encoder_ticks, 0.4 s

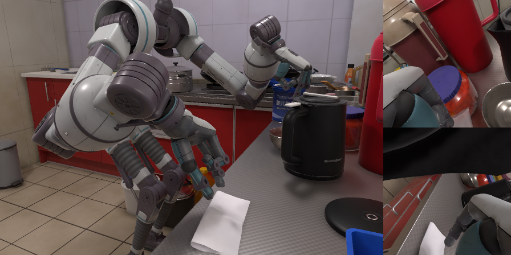R joints 39 51 23 89 87 -97 -99, 626 -626 868, 43 -3 -90, 8 100 1, 17, tips 21 32 153, 23 84 155, 9 55 93. L joints 78 12 -44 116 17 -115 50, 691 -49 961, 0 0 -100, -100 0 0, 0, tips 31 -55 101, 25 -65 155, 8 -54 93. Torso joints 395. Camera 835 -1131 1141, -43 86 -27, 89 45 -2
2491,2624,2314,3058,3043,944,925,17,21,32,153,23,84,155,9,55,93,2934,2179,1553,3366,2243,743,2615,0,31,-55,101,25,-65,155,8,-54,93,395

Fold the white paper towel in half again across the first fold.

2472,2604,2305,3037,3028,966,882,17,21,32,153,22,84,155,9,55,93,2934,2179,1553,3366,2243,743,2615,0,29,-55,100,26,-59,154,8,-54,93,395
